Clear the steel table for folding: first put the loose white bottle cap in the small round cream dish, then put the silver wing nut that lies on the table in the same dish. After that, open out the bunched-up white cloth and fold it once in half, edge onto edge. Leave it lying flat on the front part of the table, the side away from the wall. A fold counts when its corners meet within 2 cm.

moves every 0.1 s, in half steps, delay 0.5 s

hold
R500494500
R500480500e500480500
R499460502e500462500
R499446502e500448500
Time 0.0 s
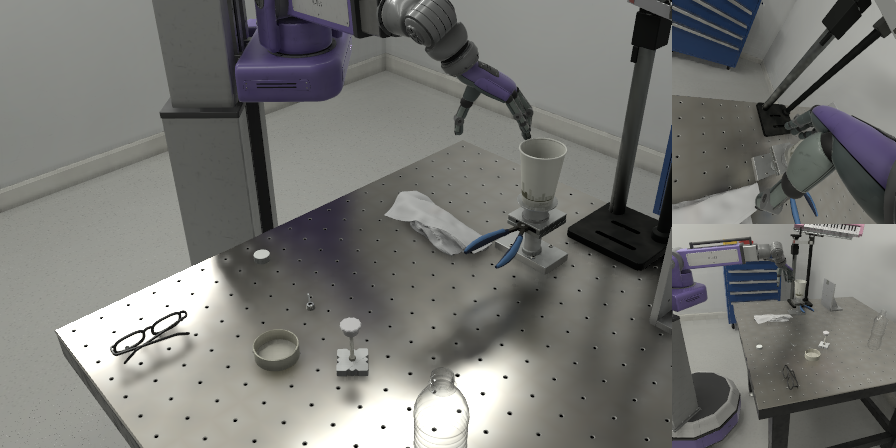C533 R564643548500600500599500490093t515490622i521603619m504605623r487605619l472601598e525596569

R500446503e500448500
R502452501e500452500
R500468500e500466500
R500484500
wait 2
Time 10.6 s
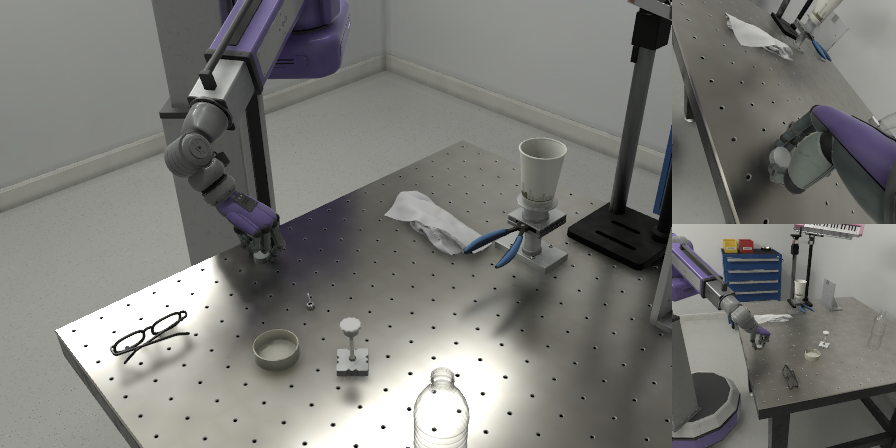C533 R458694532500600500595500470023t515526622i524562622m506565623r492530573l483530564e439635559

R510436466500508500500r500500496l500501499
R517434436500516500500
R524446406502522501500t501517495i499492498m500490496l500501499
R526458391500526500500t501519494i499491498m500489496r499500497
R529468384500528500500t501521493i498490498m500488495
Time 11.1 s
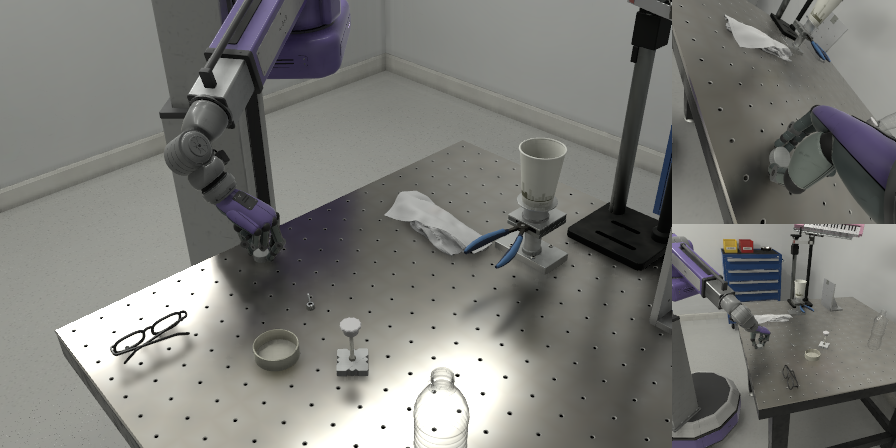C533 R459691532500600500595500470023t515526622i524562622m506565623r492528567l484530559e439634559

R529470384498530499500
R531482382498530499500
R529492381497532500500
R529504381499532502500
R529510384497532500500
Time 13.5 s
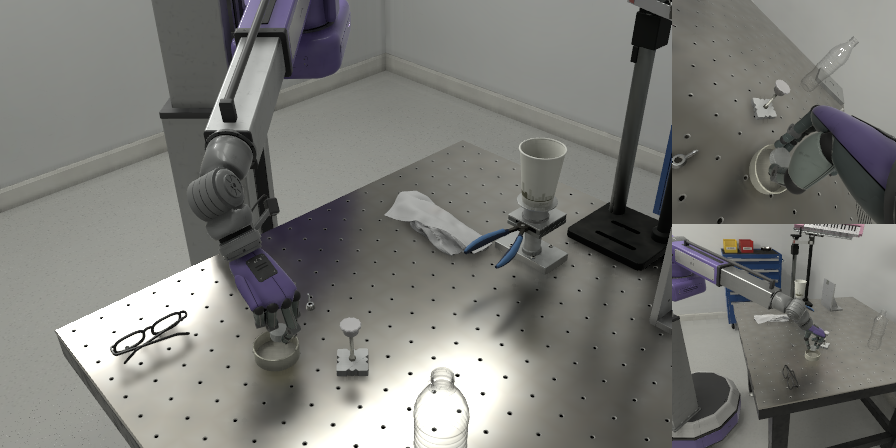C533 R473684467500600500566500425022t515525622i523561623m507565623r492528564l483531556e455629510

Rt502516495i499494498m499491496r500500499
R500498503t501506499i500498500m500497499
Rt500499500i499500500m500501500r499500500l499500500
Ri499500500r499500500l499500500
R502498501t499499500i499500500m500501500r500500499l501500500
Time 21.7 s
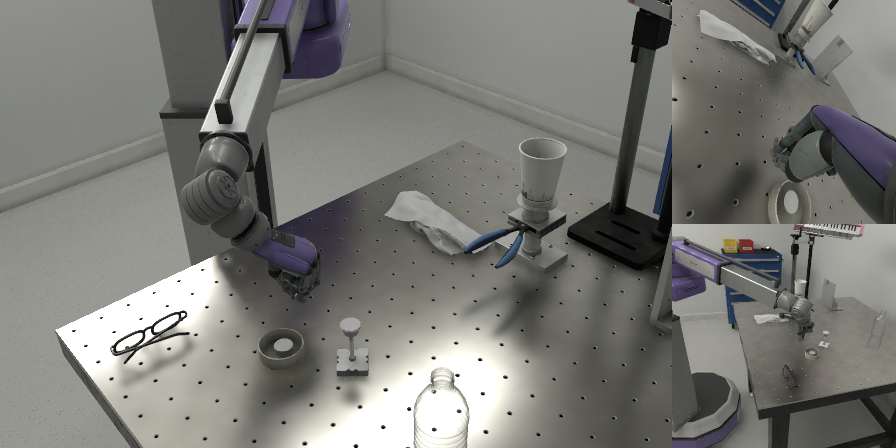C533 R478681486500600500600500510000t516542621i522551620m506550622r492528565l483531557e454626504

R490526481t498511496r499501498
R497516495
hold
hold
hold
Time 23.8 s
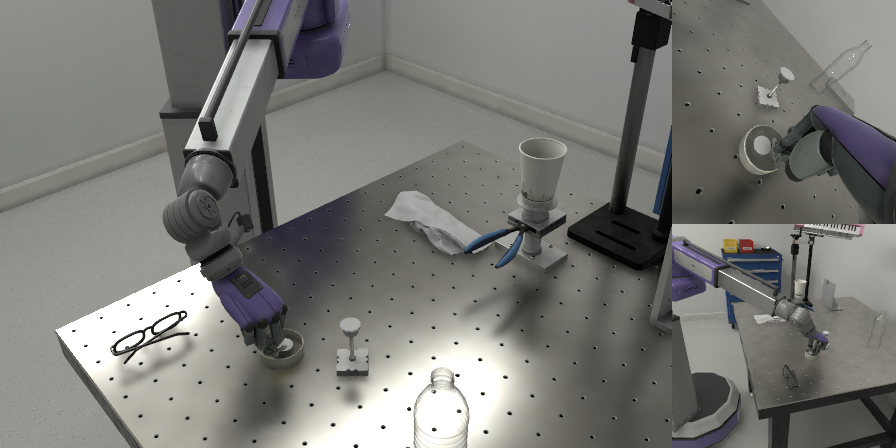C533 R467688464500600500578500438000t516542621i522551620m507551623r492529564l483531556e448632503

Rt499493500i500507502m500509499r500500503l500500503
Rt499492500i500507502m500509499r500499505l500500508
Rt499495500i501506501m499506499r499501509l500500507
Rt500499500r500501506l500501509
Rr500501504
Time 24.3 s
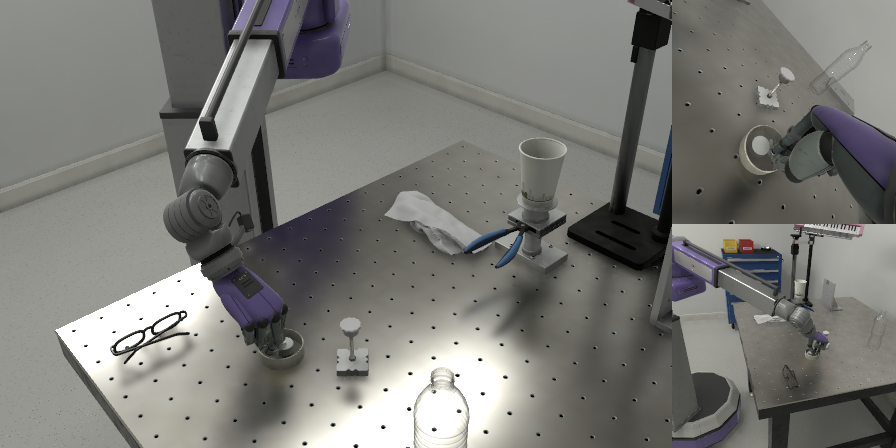C533 R467688464500600500578500438000t516540622i523553620m507553624r492529564l483531556e448632503

Rr500501503l500501505
Rr500501503l500502504
Rl500501502
Rr499501502l500501502
Rm500499500l500500502
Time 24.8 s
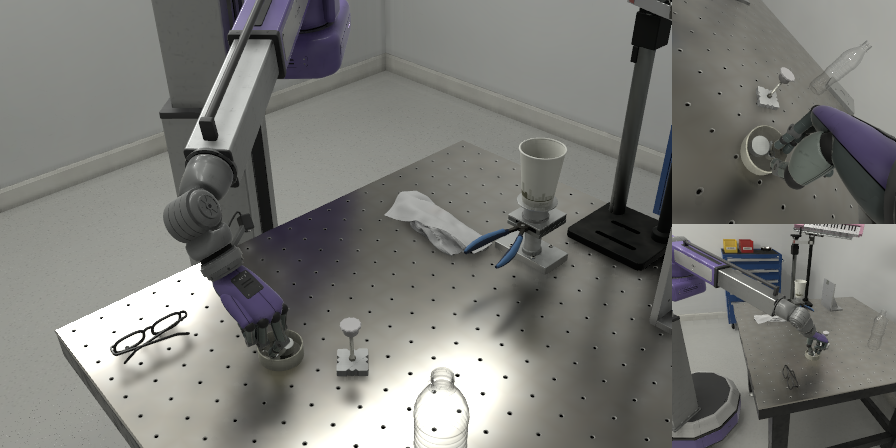C533 R467688464500600500578500438014t515533622i523561623m506563622r492529572l482530564e448632503

hold
R502486504t500499500i500501500m500500501
R502462507501498498500
R509442521501490498500t500498500i500502500m500502500
R519438539501478498500
R529450556500466500500
R535468564500460500500i500501500
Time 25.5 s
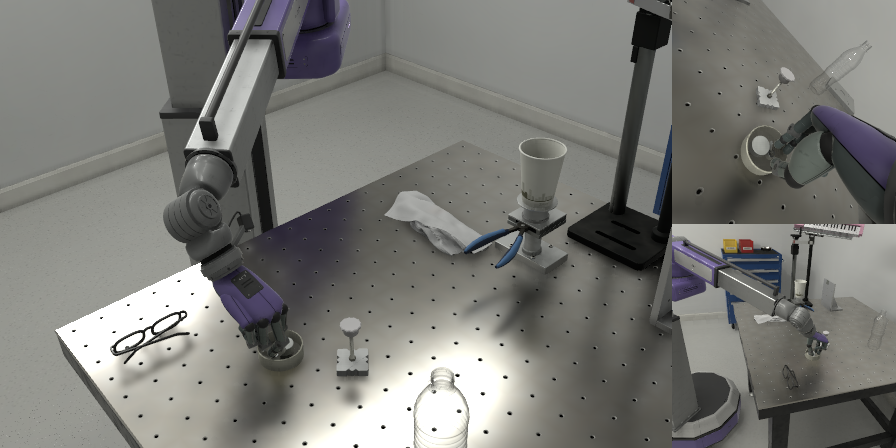C533 R467688464500600500578500438013t515533622i524561623m506562622r491531578l482532570e448632503

R537480568500458500500t500499500i500501500m500501500
R539486569500456500500
R539488569503456500500t500498500i500501500m500501500
R539488569503456500500t500499500i500501500
R539488569501458498500t500499500i500501500m500501500
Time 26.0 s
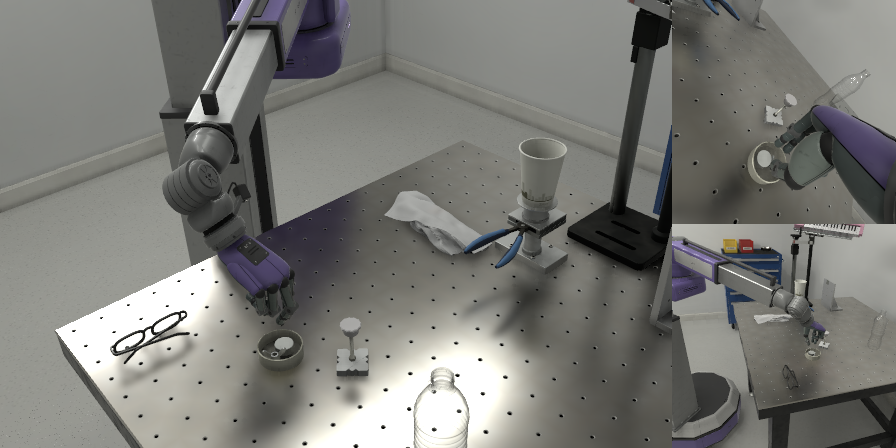C533 R470678470500600500585500448017t515531622i524563623m506564623r491531578l481532571e449623506

R539488569500458500500i500501500
R537488571500456500500t500499500i500501500m500501500
R536488569502456501500i500501500
R537488571503456500500t500498500i500501500m500501500
R539488569503456500500i500501500
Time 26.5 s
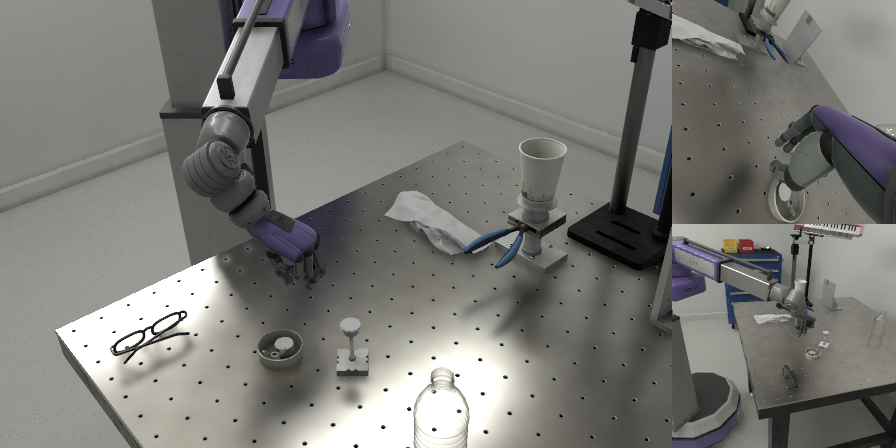C533 R480674487500600500599500483020t515530622i524565623m506565623r491531578l481532571e455620512

R539488569503456500500i500501500m500501500
R537488568502458501500i500501500m500501500
R537488568500458500500t500499500i500501500m500501500
R539488569500456500500m500501500
R539494566501456498500
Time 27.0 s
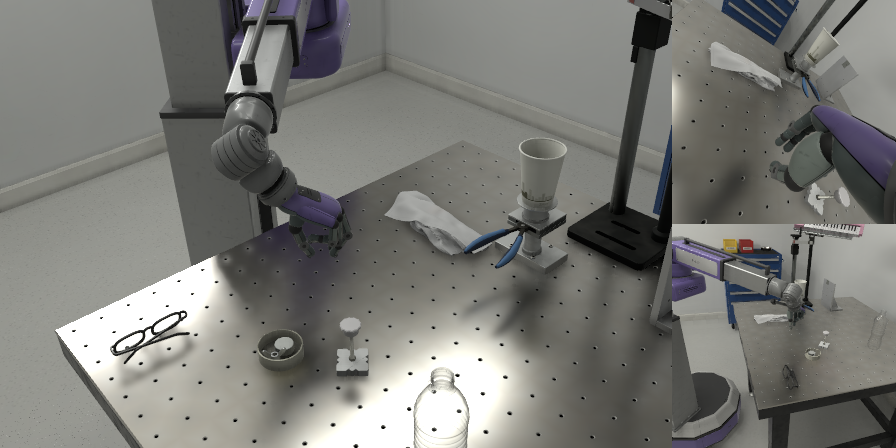C533 R488671501500600500599500515022t515529622i524566623m506566623r491531578l481532571e463617519

R537502565503456500500
R535508561502458501500
R534512559502458501500
R534514559500458500500
R532516558501458498500
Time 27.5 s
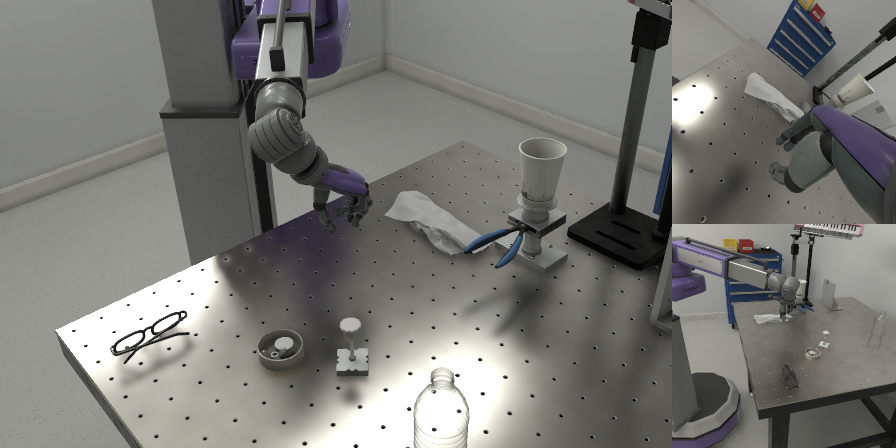C533 R498669519500600499586500551025t515527622i524568623m506568623r491531578l481532571e475615526

R532514558500456500500
R533514557502456501500
R534514559502458501500
R534514559502458501500
R534514559500458500500
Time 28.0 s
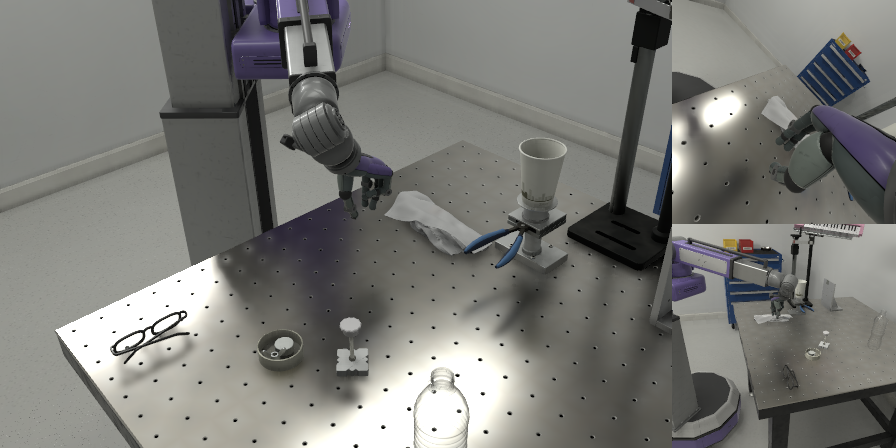C533 R505671532500600500566500575025t515527622i524568623m506568623r491531578l481532571e488616533

R533514557500458500500
R532516558501458498500
R532516558503458500500
R530524554502462501500
R527538546500470500500
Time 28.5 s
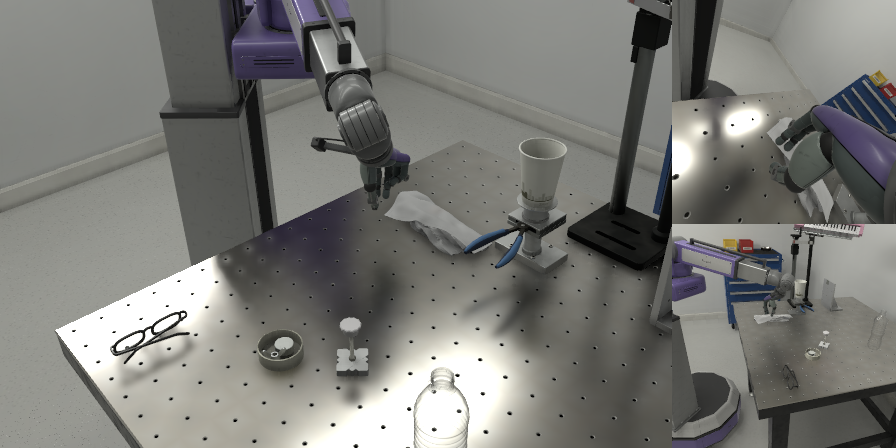C533 R514675547499600500532500595025t515527622i524568623m506568623r491531578l481532571e502619542

R520548535500478500500
R514548527500484500500
R509536518500490500500
R505518509
hold
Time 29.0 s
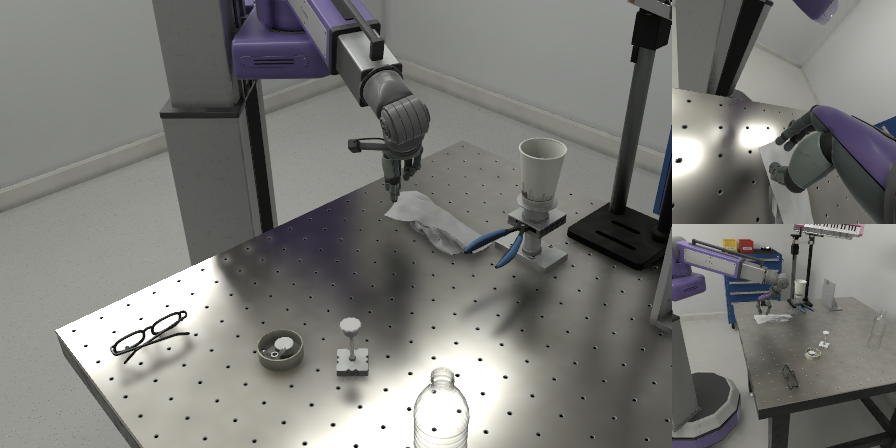C533 R522680560499600500499500600025t515527622i524568623m506568623r491531578l481532571e516623554

hold
hold
hold
hold
R500500500
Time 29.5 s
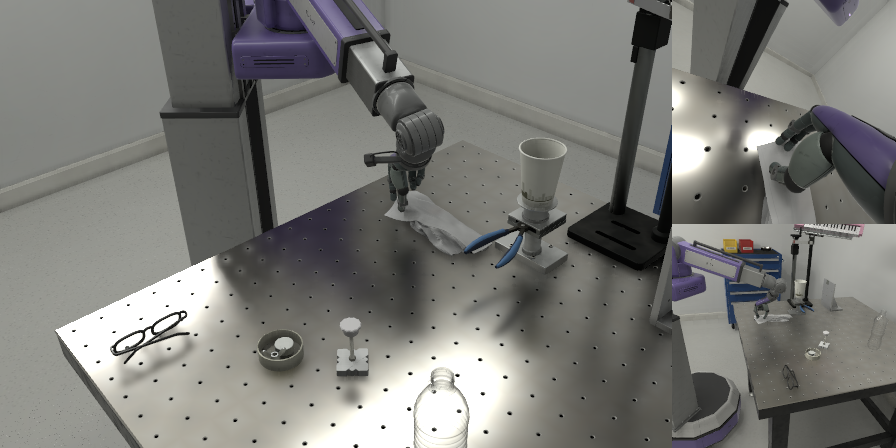C533 R525688565499600500489500599025t515527622i524568623m506568623r491531578l481532571e522631559

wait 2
R498502499
R498506499
R498508499
R500510500
R498510499
R498512499
R498510499
R500512500
R500510500
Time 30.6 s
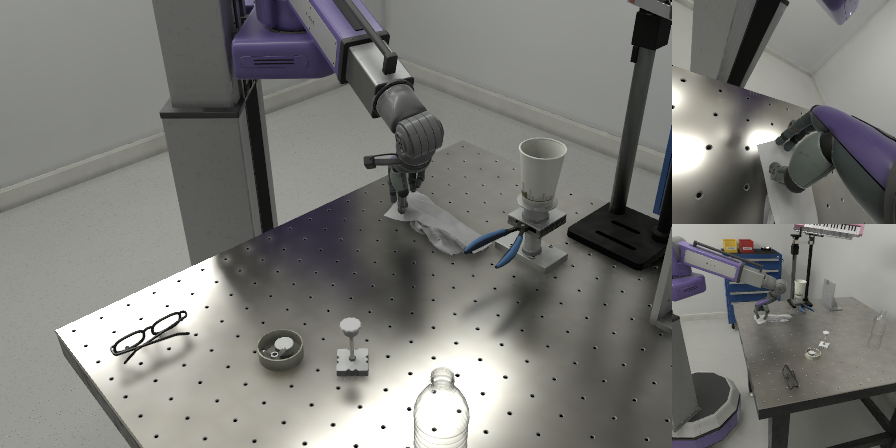C533 R524689564500600500489500599025t515527622i524568623m506568623r491531578l481532571e522632559

R500510500
R500510500
R500512500
R500500500
hold
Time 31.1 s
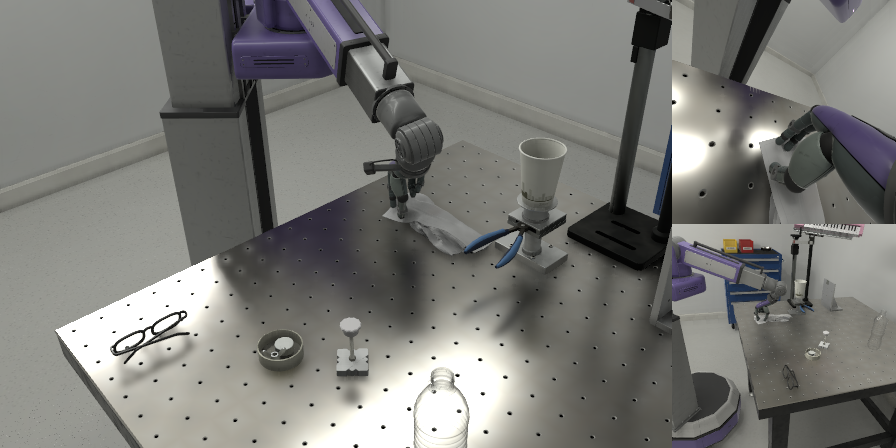C533 R524692564500600500489500599025t515527622i524568623m506568623r491531578l481532571e522634558

Rm500502501
Rm500502501
hold
hold
Rm500502501
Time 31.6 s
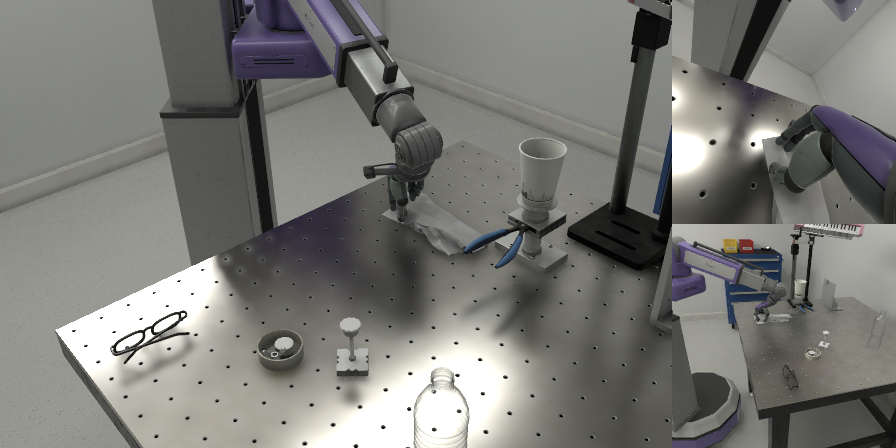C533 R524694564500600501489499599025t515527622i524568623m506567622r491531578l481532571e522635558

Rt500503500i500496500m500498501
Rt500505500i500495500m500496500
R502502501i500495499m500496500
R502504501t500504500i500495499m500495500
Rt500504500i500496499
Rt500504500i500498500m500497501
Rt500504500m500497501
Rt500504500m500497501
Rt500504500i500498499m500496500
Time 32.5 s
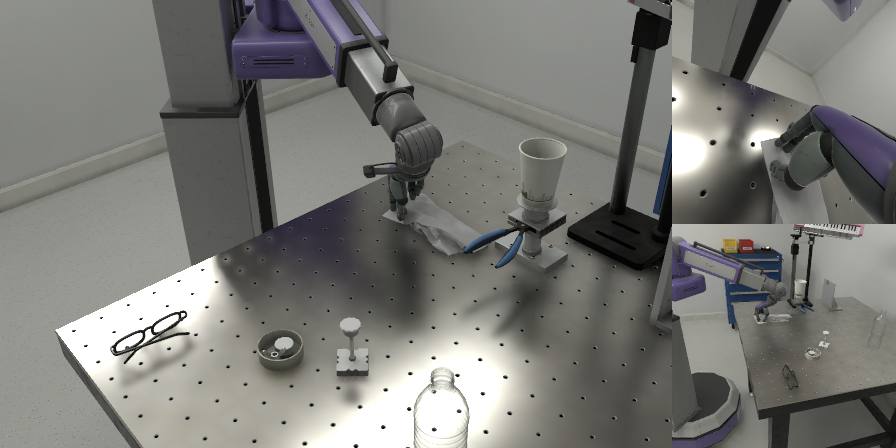C533 R524693564500600500489500599017t515531622i524563623m506564622r491531578l481532571e522635558

R501504498t500504500i500496499m500496501
Rt500504500i500498500m500497501
Rt500504500i500502501m500497501
R500504500t500505500i500502501m500497501
Rt500506499i500498499m500501500
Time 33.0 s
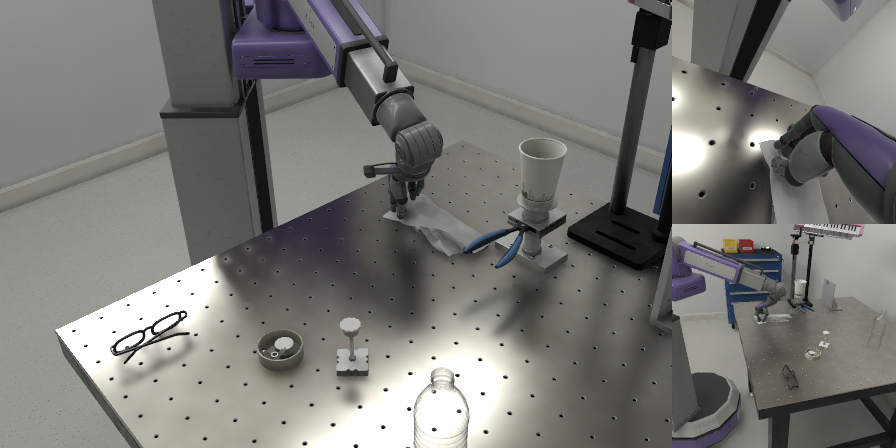C533 R524694564500600500489500599007t515536622i524560622m506557622r491531578l481532571e522635558

Rt500507499i500495499
Rt500502499i500497499
R500502500i500503501
Ri500501500m500501500
R500504500i500497499
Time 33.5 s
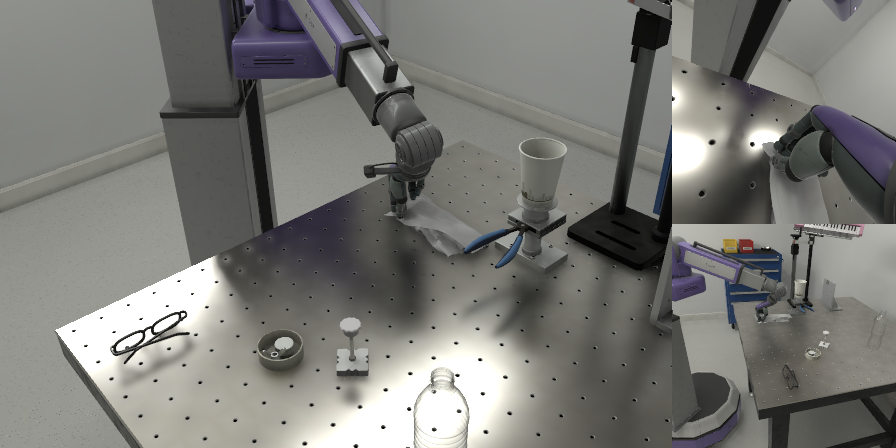C533 R524693564500600500489500599001t515539623i524559622m506551623r491531578l481532571e522635558

Ri500496499
Ri500503501m501502501
Ri500503501
Ri500499500
Ri500495499m500502501
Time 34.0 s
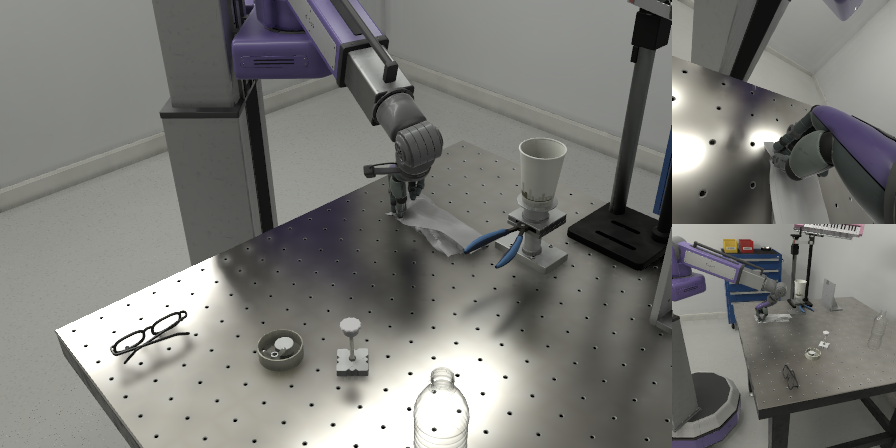C533 R524694564500600500489500599000t516541623i524557622m506552622r491531578l481532571e522635558

hold
Ri500495499
Rt499502499i500499500
Rt502520490i497491496m499492496r500500497l501500498
Rt505535478i495484492m499484491r501499496l502499496
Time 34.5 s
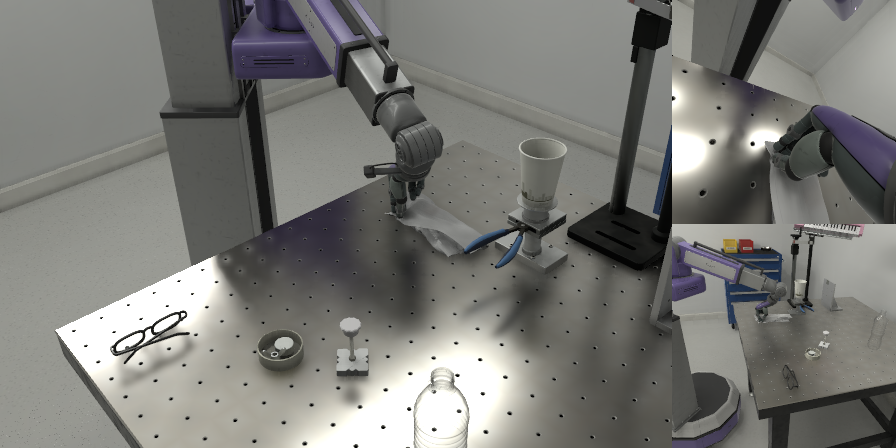C533 R524694564500600500489500599000t516541622i524556622m506553622r491531578l481532571e522635558

Rt508543468i494479489m498479487r501499496
Rr500499496l502500496
Rr500499496l502500496
R500502500r500499496l501499496
Ri494480489r500499496l501499496
Rm498479487r500499496l500499496
R500496500500502500500r500499496
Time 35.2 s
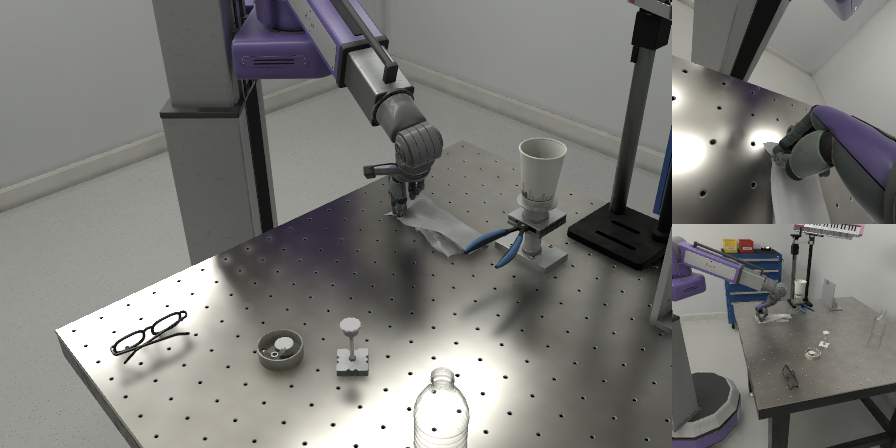C533 R524694564500600500489500599000t515544621i523549619m505551621r492530575l483531567e522635558

R494484498497510500500t507541469r500499496l500500498
R490470497493520499500r500499496l500501498
R487458494490528499500r500500496
R485452493489530501500i493480489m498478486
R487456494490526499500
R488464495493522499500t507541469r500501498l501500500
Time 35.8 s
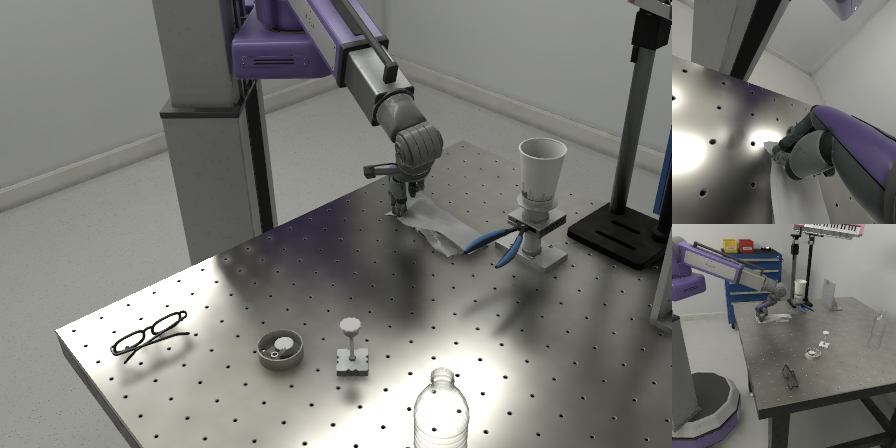C533 R524694564500600500489500599000t516545621i524549619m506551621r492529569l483530560e522635558

R494480498t508542469
Rr500501498
R500500500499500502500
Rt508542468
hold
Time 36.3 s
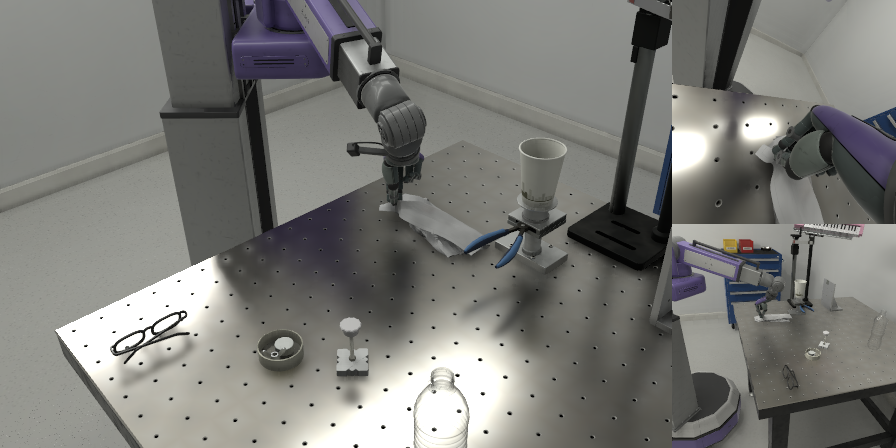C533 R522686562499600494507506600000t516545621i524549619m506551622r492528565l483531557e514626560

hold
R499496502500502500500
R488482495497508500500
R475464487492518501500
R463446479486526504500
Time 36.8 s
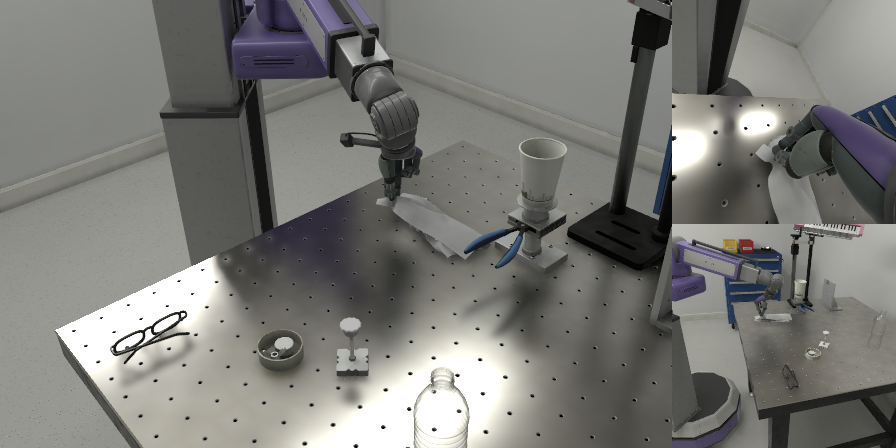C533 R521682561499600491515509599000t516545621i524549619m506551622r492529564l483531557e513623561

R455438476485532506500
R446442471485534506500m498477485
R442452467486536504500
R436466462488536505500
R432476459491538505500
R427486457492538506500
